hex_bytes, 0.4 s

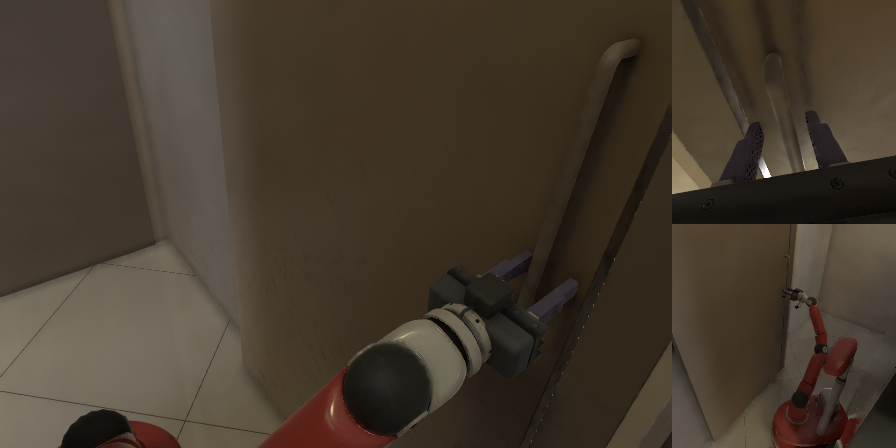R 240 354 420, 80 -11 59, -59 0 80, 45. Camera 1363, 2 57 82, 100 -4 0

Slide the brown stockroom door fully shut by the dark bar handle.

7F381D590801800800089
